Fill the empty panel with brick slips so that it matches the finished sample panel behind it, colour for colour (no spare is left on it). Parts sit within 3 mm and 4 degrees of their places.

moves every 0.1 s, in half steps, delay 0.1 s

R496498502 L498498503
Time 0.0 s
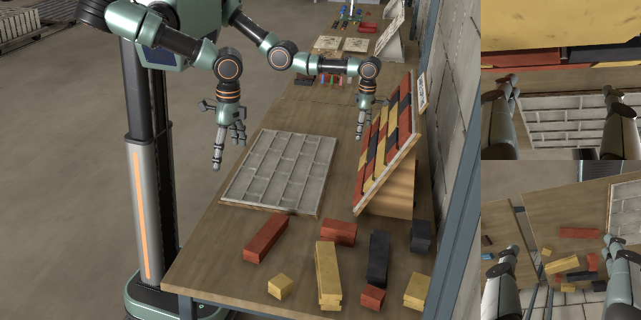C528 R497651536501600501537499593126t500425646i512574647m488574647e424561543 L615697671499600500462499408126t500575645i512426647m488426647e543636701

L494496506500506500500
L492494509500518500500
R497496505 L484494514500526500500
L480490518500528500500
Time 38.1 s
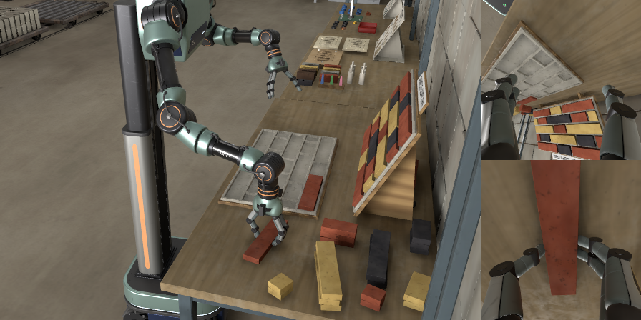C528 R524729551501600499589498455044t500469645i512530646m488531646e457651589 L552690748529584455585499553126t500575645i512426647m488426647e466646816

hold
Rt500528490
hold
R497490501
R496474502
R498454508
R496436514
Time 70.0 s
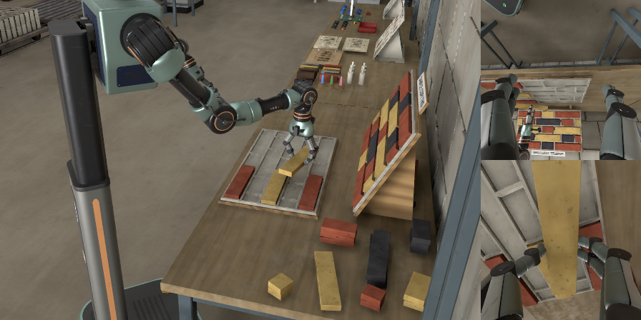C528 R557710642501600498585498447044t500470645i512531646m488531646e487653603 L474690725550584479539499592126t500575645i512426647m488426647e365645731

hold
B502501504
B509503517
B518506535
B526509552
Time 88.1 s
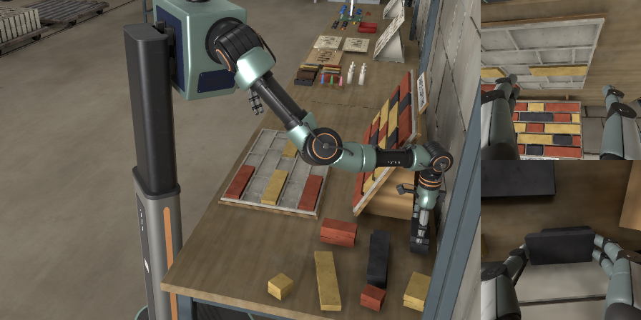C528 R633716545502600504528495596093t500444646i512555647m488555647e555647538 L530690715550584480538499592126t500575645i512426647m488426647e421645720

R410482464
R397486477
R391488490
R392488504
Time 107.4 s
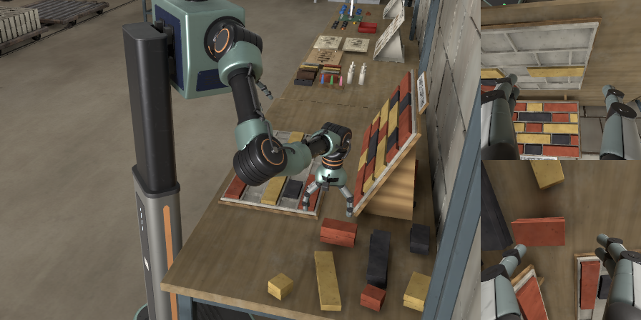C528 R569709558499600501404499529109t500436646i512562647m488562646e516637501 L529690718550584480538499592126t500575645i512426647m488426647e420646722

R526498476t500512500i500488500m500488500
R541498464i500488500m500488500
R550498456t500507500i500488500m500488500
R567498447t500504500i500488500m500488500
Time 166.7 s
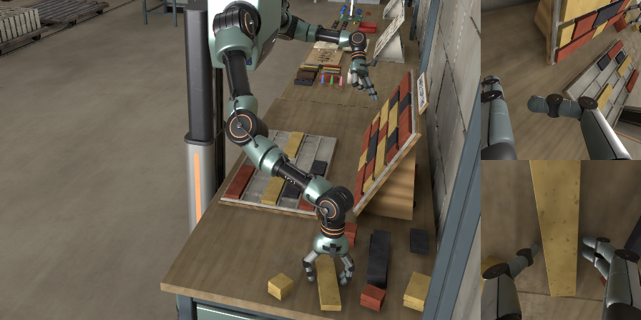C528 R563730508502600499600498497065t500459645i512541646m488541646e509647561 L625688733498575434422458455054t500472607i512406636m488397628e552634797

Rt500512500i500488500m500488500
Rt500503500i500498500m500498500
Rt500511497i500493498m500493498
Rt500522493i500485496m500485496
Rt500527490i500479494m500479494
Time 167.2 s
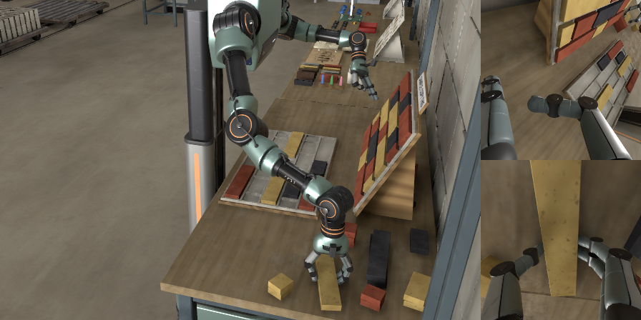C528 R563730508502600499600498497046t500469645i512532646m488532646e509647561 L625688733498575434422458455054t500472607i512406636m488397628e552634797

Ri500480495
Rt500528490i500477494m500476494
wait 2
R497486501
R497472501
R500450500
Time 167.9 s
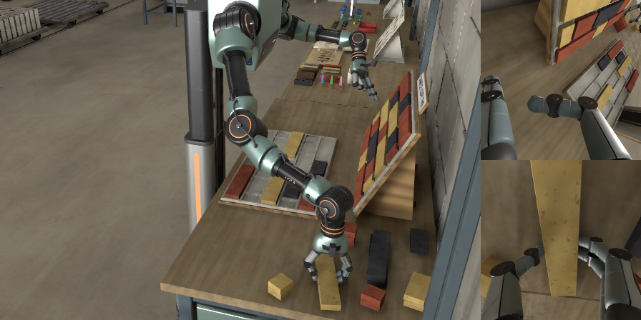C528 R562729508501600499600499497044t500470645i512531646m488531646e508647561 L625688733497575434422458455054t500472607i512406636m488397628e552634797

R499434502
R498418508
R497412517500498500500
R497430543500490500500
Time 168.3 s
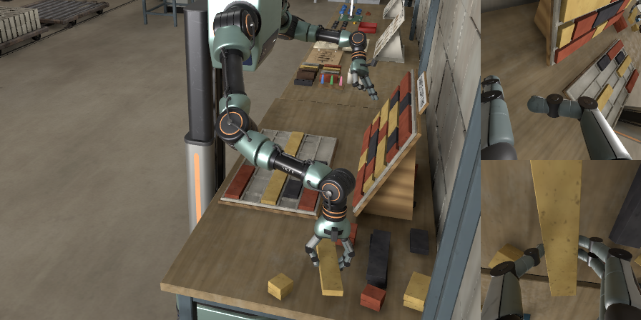C528 R562715509501600499600499497044t500470645i512531646m488531646e502644558 L625687733497575434422458455054t500472607i512406636m488397628e552634797

R497454571501480498500
R495478588503474499500
R494492590502470501500
R495500593500468500500
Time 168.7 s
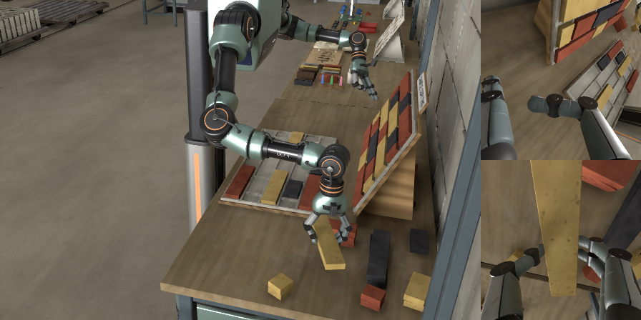C528 R562707523501600499599499512044t500470645i512531646m488531646e491641556 L625687733497575434422458455054t500472607i512406636m488397628e552634797

R494502597500466500500
R494500595502466501500
R495500593503466499500
R495500593501464498500
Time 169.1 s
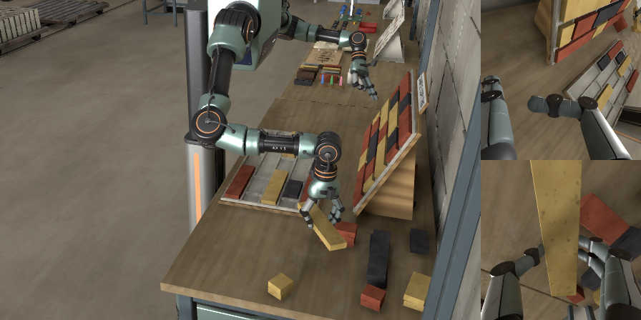C528 R561708541501600499594499533044t500470645i512531646m488531646e484645560 L625688733497575434422458455054t500472607i512406636m488397628e552634797

R493500596500462500500
R494500595502462501500
R496500591502464501500
R496502594500464500500
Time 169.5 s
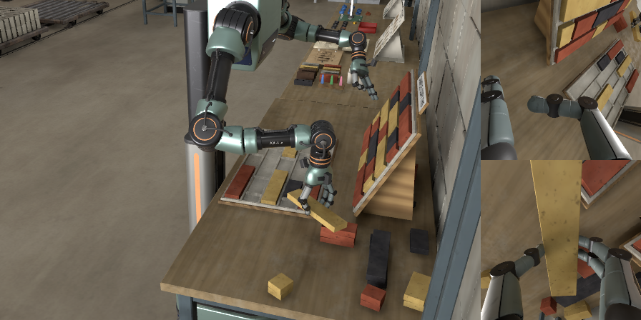C528 R560709560502600500582499557044t500470645i512531646m488531646e481652569 L625688733497575434422458455054t500472607i512406636m488397628e552634797

R495502596500464500500
R494502595500464500500
R495500596500464500500
R495498593500464500500
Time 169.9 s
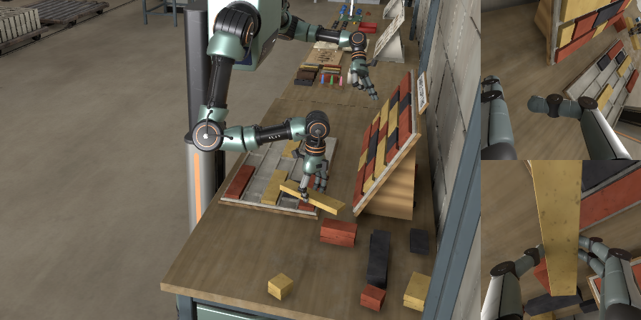C528 R559710581502600500562499578044t500470645i512531646m488531646e482664589 L625688733497575434422458455054t500472607i512406636m488397628e552634797

R495498588502466501500
R494498579502468501500
R496498568500468500500
R496498549500470500500
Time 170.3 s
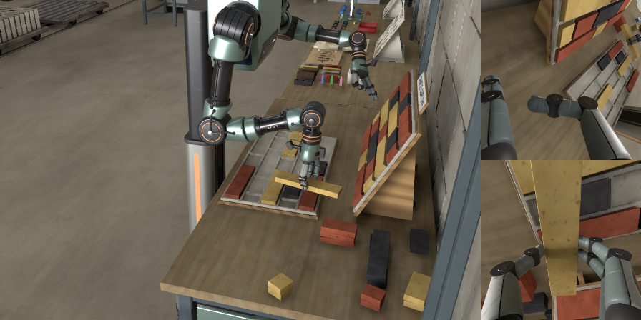C528 R558710599501600501542499591044t500470645i512531646m488531646e484670616 L625688733497575434422458455054t500472607i512406636m488397628e552634797

R496498533500474500500
R495498516500484500500
hold
hold
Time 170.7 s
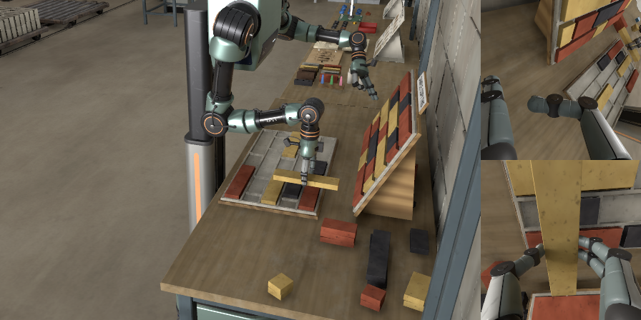C528 R558710605501600501527499596044t500470645i512531646m488531646e486669631 L625688733497575434422458455054t500472607i512406636m488397628e552634797

R499498497
hold
B500506500
B500517500
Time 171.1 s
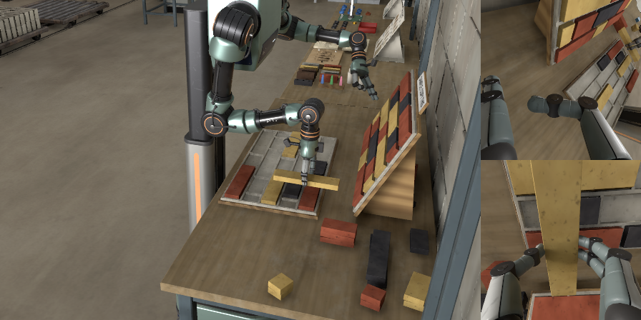C528 R558710605501600501527499596044t500470645i512531646m488531646e486669631 L625688733497575434422458455054t500472607i512406636m488397628e552634797

B500530500
B500542500
B499552500
B499559500
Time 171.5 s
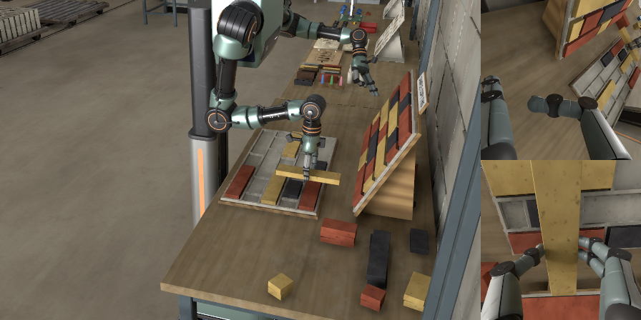C528 R561711614501600502527498596044t500470645i512531646m488531646e489669642 L628687742498576435422458454054t500472607i512406636m488397628e555634808

B499564501
B500568501
B500567500
B500566500
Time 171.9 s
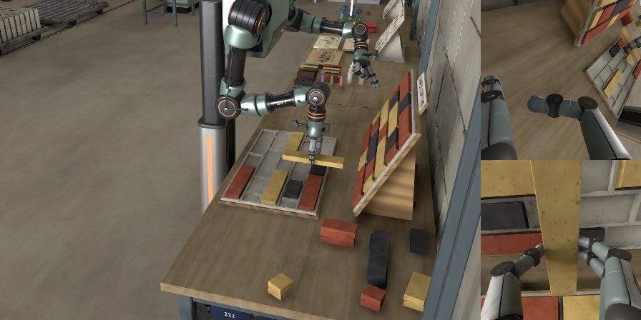C528 R569710644501600501527499596044t500470645i512531646m488531646e496669667 L636688772498575434422458454054t500472607i512406636m488397628e562634833

B499561500
B499552500
B500543500
B500533500
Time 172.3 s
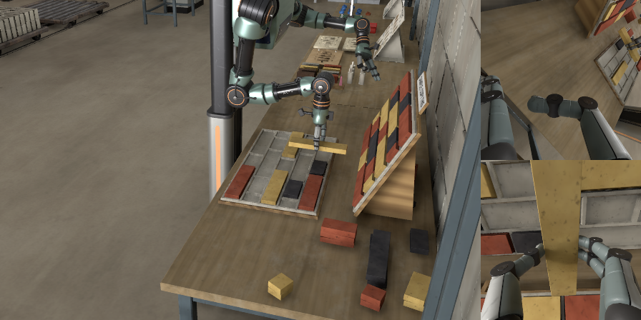C528 R576710669501600501527499596044t500470645i512531646m488531646e503669692 L643688797497575434422457455054t500472607i512406636m488397628e569634858

B500521500
B500509500
hold
hold
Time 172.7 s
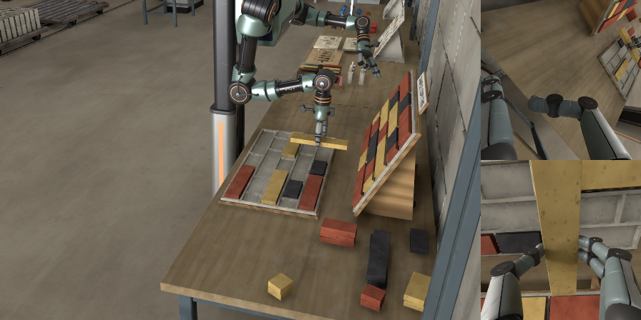C528 R578710675501600501527499596044t500470645i512531646m488531646e505669700 L645688804498575434422457455054t500472607i512406636m488397628e572634867

hold
hold
hold
hold
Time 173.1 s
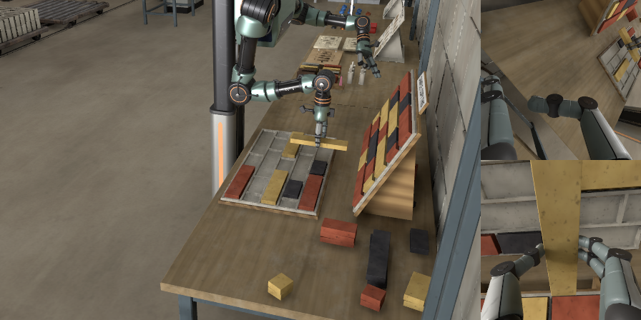C528 R578711674501600501527499596044t500470645i512531646m488531646e506669701 L645687803498575434422458454054t500472607i512406636m488397628e572634867

hold
hold
hold
R498498499 L503498488499498502500
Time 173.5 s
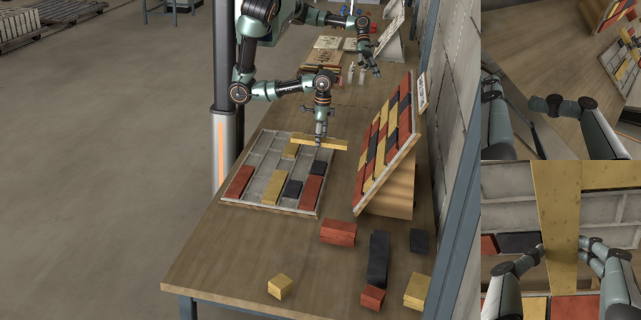C528 R578710675501600501527499596044t500470645i512531646m488531646e506669701 L645688803498575434422458454054t500472607i512406636m488397628e572634867

R501498503500498500500 L512502477
R502500501 L520504460498496503500
R503502499 L527504448498496503500
R502504497 L533504434496496502500
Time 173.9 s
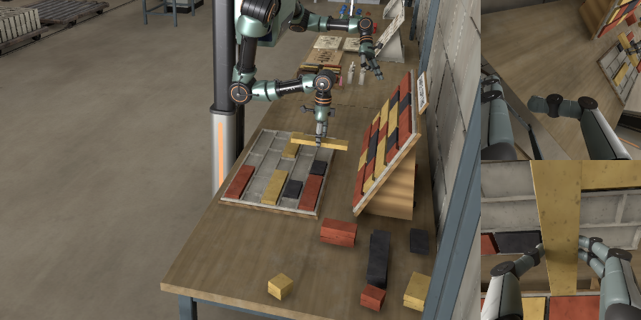C528 R579711675501600501526499597044t500470645i512531646m488531646e506669702 L647688799497574433423456454054t500472607i512406636m488397628e573641861

R503506495502500501500 L537504424496496502500
R505508496 L540504419498496503500
R505508496 L542504420498496503500
R507508497502500501500 L542504420498496503500
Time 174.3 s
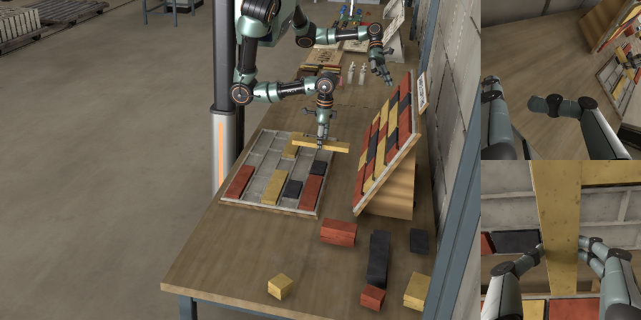C528 R580713675500600502526498597044t500470645i512531646m488531646e507670700 L657690782497572431426452453054t500472607i512406636m488397628e581654843

R507510497501500503500 L539504421498496503500
R507510497501500503500 L540504419498496503500
R505510499501500503500 L541504417496496502500
R508512498502500504500 L539506414496496502500
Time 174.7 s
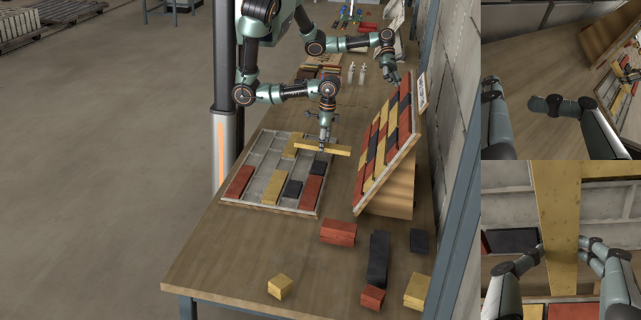C528 R582716674498600502526498597044t500470645i512531646m488531646e509670699 L666691765497571429429449452054t500472607i512406636m488397628e590658823

R511512497501500505500 L533508412498494503500
R510512495501500505500 L528510409498494503500
R510510495501500505500 L524510411496494502500
R512508496501500505500 L518508410496496502500
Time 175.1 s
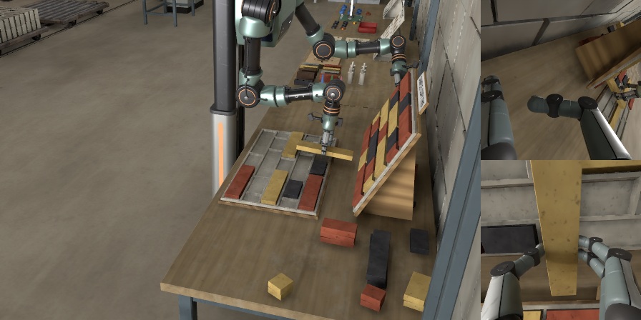C528 R584719674495600503526499597044t500470645i512531646m488531646e513671697 L673693748497569428432446451054t500472607i512406636m488397628e597657806

R512506496501500505500 L512506411497496501500
R511506497502500504500 L505508412499496502500
R511504497502500504500 L498510412498494503500
R509502496 L493510411496494502500
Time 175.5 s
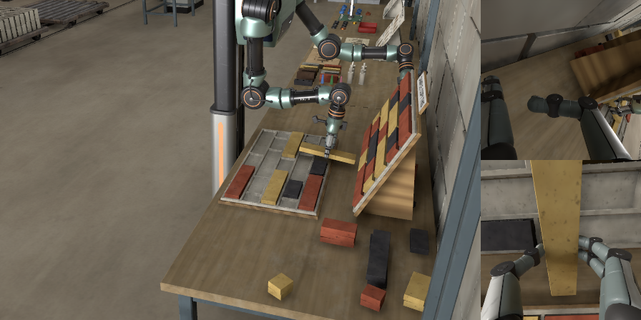C528 R587721673490599505526498597044t500470645i512531646m488531646e518671695 L676696727497567426435443451054t500472607i512406636m488397628e601653792

R509500496t500527491m500476492 L492510413496496502500
R508500498500500500500 L493510423498496503500
R505500499 L495506436498496503500
R503498499 L498504454496496502500
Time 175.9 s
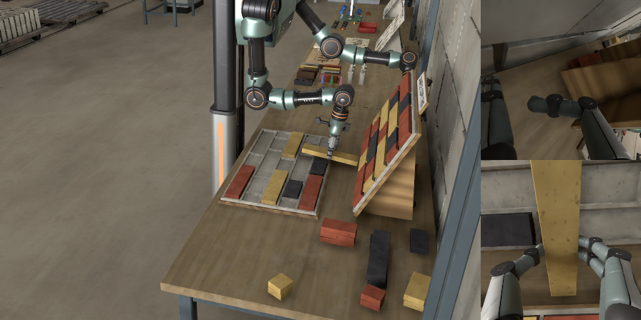C528 R589722672489599505526498596044t500470645i512530646m488530646e521671693 L675699709498566425438440450054t500472607i512406636m488397628e602649781

R502498501500500500500 L496502467
L497500486499498502500
L498498496
hold
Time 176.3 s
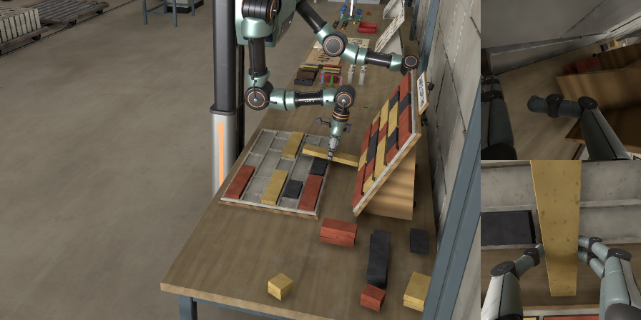C528 R590723672489599505526498596044t500470645i512530646m488530646e521671693 L675699703498564424440438450054t500472607i512406636m488397628e604646777

hold
hold
hold
L496496502
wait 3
R502496501
R505496499499500502500
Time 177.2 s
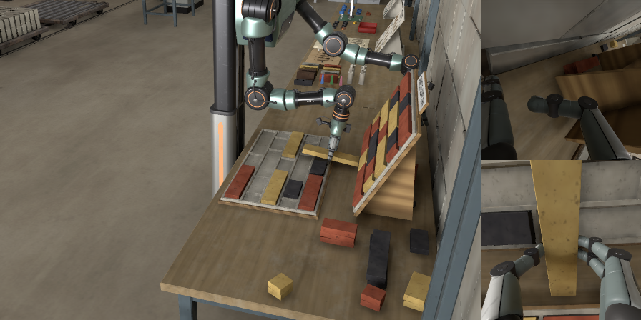C528 R590723672489599505526498596044t500470645i512530646m488530646e521671693 L675699703498564424440438450054t500472607i512406636m488397628e604646777

R510496499
R510498499
R510498499
R510496499
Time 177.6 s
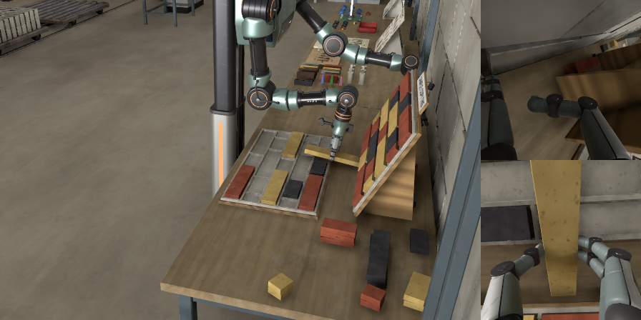C528 R592723671488599505526499596044t500470645i512530646m488530646e524671693 L675699703498564424440438450054t500472607i512406636m488397628e604646777

R510496499
R508498498
R509498496
R511498497
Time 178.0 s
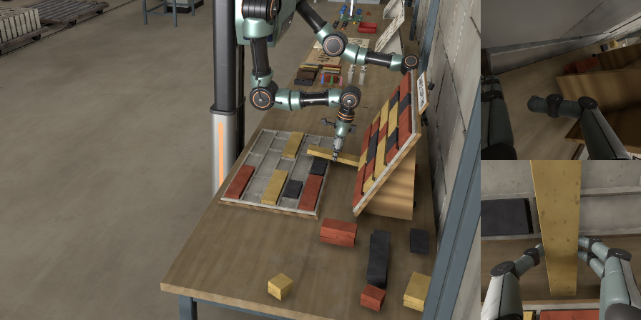C528 R594723671488599505526499596044t500470645i512530646m488530646e526671692 L675699703498564424440438450054t500472607i512406636m488397628e604646777

R510498499
R508498498
R508498498
R508498498
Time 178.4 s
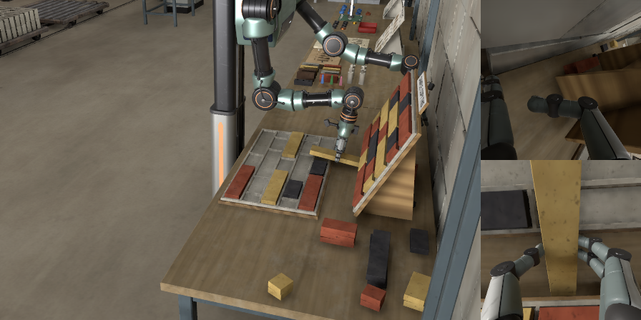C528 R597724670488599505526499597044t500469645i512530646m488530646e528671691 L675699703498564424440438450054t500472607i512406636m488397628e604646777

R510498499
R510496499
R510496499
R510498499499502497500
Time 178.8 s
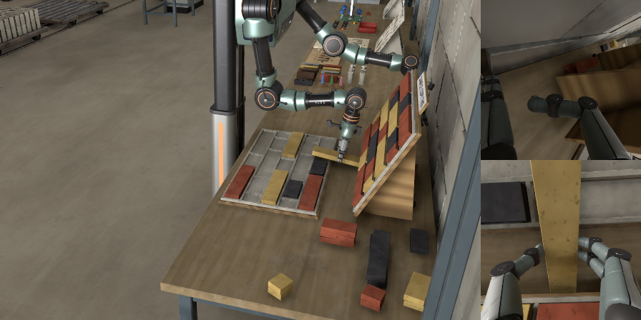C528 R599724670488599505526499597044t500469645i512530646m488530646e531670690 L675699703498564424440438450054t500472607i512406636m488397628e604646777

R510498499
R508498498
R508498498
R508498498
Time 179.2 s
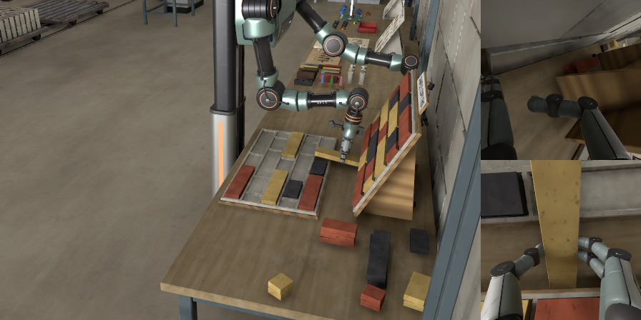C528 R602724669489599504527499596044t500469645i512530646m488530646e532670690 L675699703498564424440438450054t500472607i512406636m488397628e604646777

R511498497
R511496497
R508498498
R508498498
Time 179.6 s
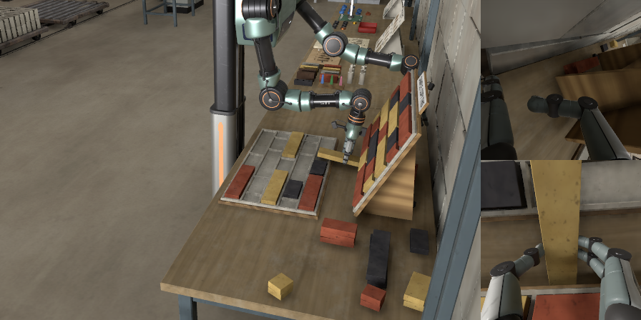C528 R604725668489599505527499596044t500469645i512530646m488530646e535670689 L675699703498564424440438450054t500472607i512406636m488397628e604646777

R511498497499498497500
R511498497
R508498498
R508498498
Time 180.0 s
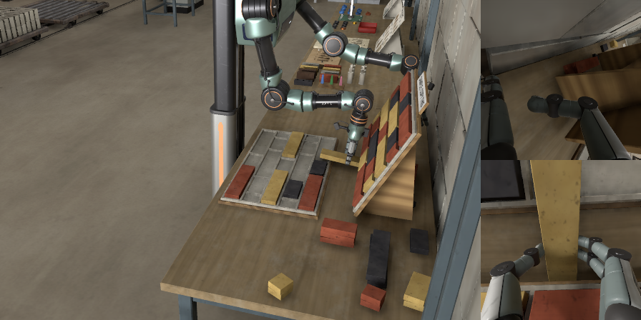C528 R606725667490599504526499597044t500469645i512530646m488530646e536669688 L675699703498564424440438450054t500472607i512406636m488397628e604646777

R507500500
R507500500
R503496499499502497500
hold
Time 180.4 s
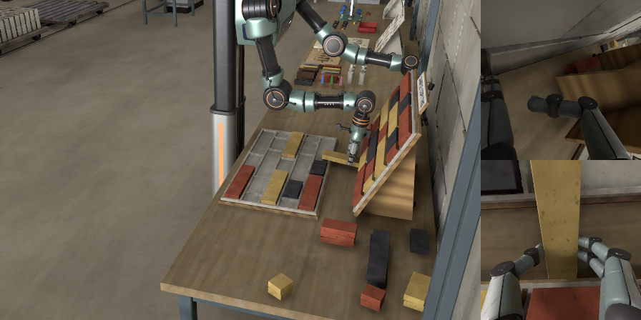C528 R608726667490599504526498596044t500469645i512530646m488530646e538669687 L675699703498564424440438450054t500472607i512406636m488397628e604646777

R496496502
hold
R499496502
hold
R501498503
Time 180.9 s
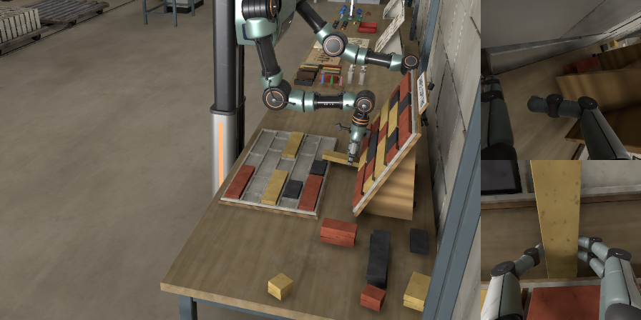C528 R608726667491600504527498596044t500469645i512530646m488530646e538669688 L675699703498564424440438450054t500472607i512406636m488397628e604646777

R499500506
R498500508
R496500507
hold
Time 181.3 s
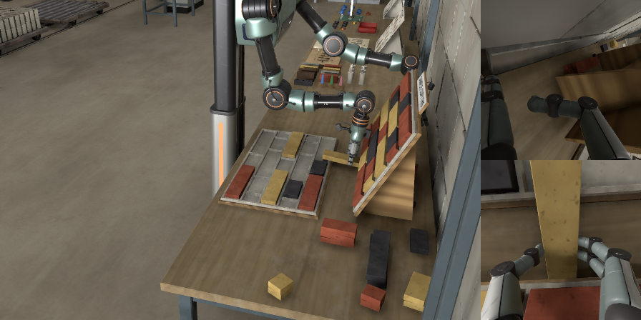C528 R608726668491600504527498596044t500469645i512530646m488530646e538669688 L675699703498564424440438450054t500472607i512406636m488397628e604646777

hold
R499496502
hold
hold
hold
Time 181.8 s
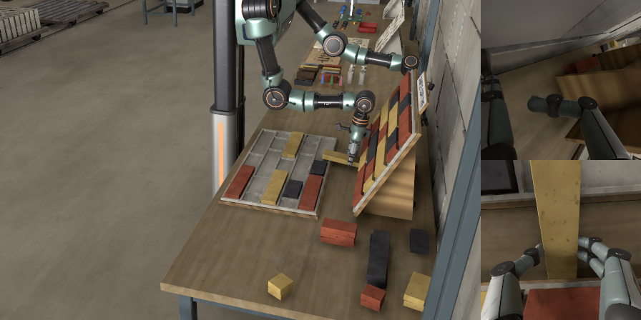C528 R608726668491600504527498596044t500469645i512530646m488530646e538669688 L675699703498564424440438450054t500472607i512406636m488397628e604646777

Rt500527491i500479494m500478493
R497498501t500513497i500490498m500489498
Rt500499500i500500501m500500501
Rt500498500i500502500m500502500
Rt500498500i500503500m500503500
R498500499t500497500i500504500m500503500
Rt500495500i500505500m500505500
hold
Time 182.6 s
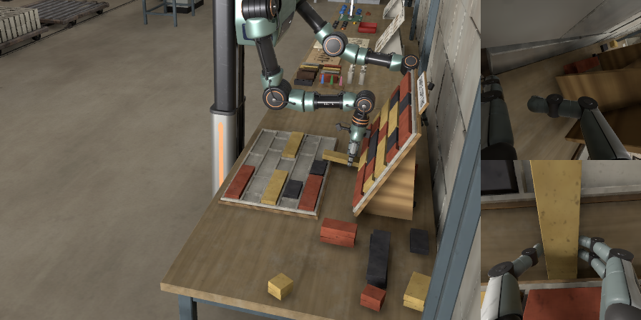C528 R608727668491600504527498596051t500465645i512534646m488533647e538669688 L675699703498564423440438450054t500472607i512406636m488397628e604646777

hold
hold
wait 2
R488498504499500497500
R477496507
